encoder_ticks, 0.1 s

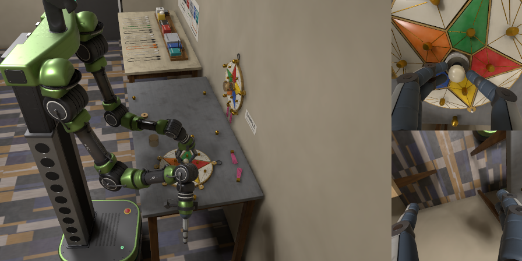R joints 20 18 102 -38 -101 -123, 520 -450 972, 0 0 -100, 0 100 0, 126, tips 0 -75 146, 12 74 147, -12 74 147. L joints -28 9 95 -22 -70 -144, 535 19 861, -1 -2 -100, 99 12 -1, 31, tips 0 25 145, 12 -23 146, -12 -24 147. Torso joints 668. Base. Camera 487 -1216 2110, 6 76 -64, 100 -4 4
2274,2247,3203,1615,902,647,126,0,-75,146,12,74,147,-12,74,147,1731,2145,3124,1803,1254,414,31,0,25,145,12,-23,146,-12,-24,147,668,0,0,2048

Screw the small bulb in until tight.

2274,2247,3203,1615,902,647,126,0,-75,146,12,74,147,-12,74,147,1724,2152,3116,1770,1231,473,31,0,24,145,12,-23,146,-12,-24,147,668,0,0,2048
